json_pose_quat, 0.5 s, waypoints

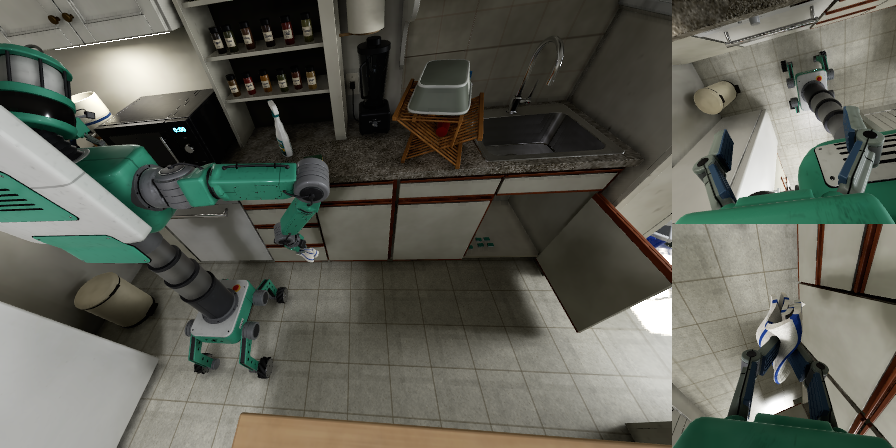R 178 -495 672, 32 -10 -94, 90 -29 34, 9. L 244 190 1188, 0 0 -100, 0 -100 0, 116. Base. Camera -465 -813 1581, 65 14 -75, 8 -99 -12
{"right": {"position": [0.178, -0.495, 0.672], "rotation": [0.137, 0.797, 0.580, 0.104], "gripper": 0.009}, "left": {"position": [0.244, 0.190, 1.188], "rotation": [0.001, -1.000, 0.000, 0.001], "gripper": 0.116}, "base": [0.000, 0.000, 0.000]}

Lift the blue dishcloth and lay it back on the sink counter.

{"right": {"position": [0.181, -0.494, 0.724], "rotation": [0.135, 0.798, 0.578, 0.103], "gripper": 0.005}, "left": {"position": [0.244, 0.190, 1.239]}}
